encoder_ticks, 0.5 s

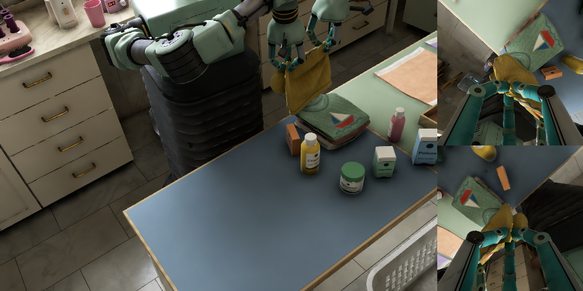R joints 108 -7 -74 90 -109 120 38, 335 146 1050, -9 7 -99, -91 -40 6, 6, tips 0 -12 146, 6 5 144, -11 5 145. L joints 118 64 -84 127 -101 129 17, 312 278 1048, -8 -10 -99, 99 -11 -7, 6, tips 0 13 145, 10 -3 143, -7 -7 144. Torso joints 275. Base. Camera 1143 -354 1704, -68 23 -70, 43 89 -12
3273,1968,1201,3076,811,3415,2481,6,0,-12,146,6,5,144,-11,5,145,3393,2776,1091,3492,901,3519,2238,6,0,13,145,10,-3,143,-7,-7,144,275,0,0,2048

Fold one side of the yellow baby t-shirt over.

3273,1941,1194,3051,809,3405,2470,0,0,-5,142,1,1,141,-2,2,141,3400,2810,1082,3502,884,3534,2218,0,0,-3,136,-9,5,132,8,5,131,275,0,0,2048
